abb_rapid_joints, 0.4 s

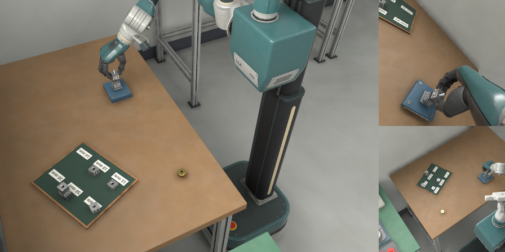R joints 78 87 -83 132 -127 66 -129, 446 -301 93, 1 -11 -99, 100 0 1, 19, tips 15 28 124, 24 62 125, 7 63 125, -10 43 56, -22 42 51. Torso joints 672. Base. Camera 720 776 975, -33 -60 -73, -89 47 1
MoveAbsJ [77.7,86.8,-82.5,132.1,-127.1,65.9,-128.7], vmax, fine, tool0;
g_MoveTo 19.1;
Set_thumb [15.2,28.3,124.2];
Set_index [23.6,62.2,125.2];
Set_middle [6.6,62.6,125.3];
Set_ring [-10.3,42.9,56.0];
Set_little [-21.9,42.1,51.3];
Set_torso [672.2];
Set_base [0.0,0.0,0.0];

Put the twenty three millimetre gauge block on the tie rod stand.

MoveAbsJ [76.2,86.6,-83.4,131.8,-129.4,64.5,-127.5], vmax, fine, tool0;
g_MoveTo 4.4;
Set_thumb [17.7,45.4,119.8];
Set_index [22.8,53.5,122.4];
Set_middle [6.3,54.7,122.4];
Set_ring [-10.4,43.2,55.6];
Set_little [-21.2,41.3,52.2];
